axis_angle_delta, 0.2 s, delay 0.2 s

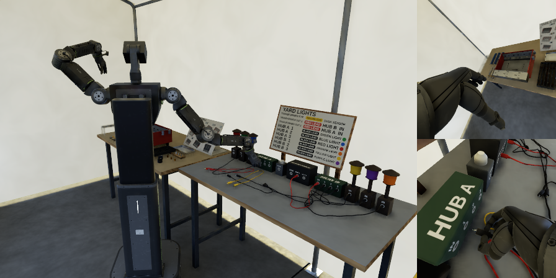R 158 -758 855, 53 -16 -83, -77 -49 -40, 3, tips 14 27 90, 17 47 92, 6 38 53, -8 36 48, -18 35 43. L 480 304 1465, 0 0 -100, -100 0 0, 81, tips 13 10 103, 18 -89 104, 3 -90 105, -11 -90 102, -24 -88 86. Base. Camera -1617 -315 1570, 96 -6 -28, -6 -100 0

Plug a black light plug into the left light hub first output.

right position: -0.1 0.0 0.1; gripper: 0.0; thumb: 0.1 0.7 -0.3; index: 0.0 -0.7 -0.4; middle: 0.0 0.0 0.0; ring: 0.0 0.0 0.0; little: 0.0 0.0 0.0
left position: 0.0 0.0 0.0; rotation: -1.00 -0.05 0.01 0.1
base: 0.0 0.0 0.0
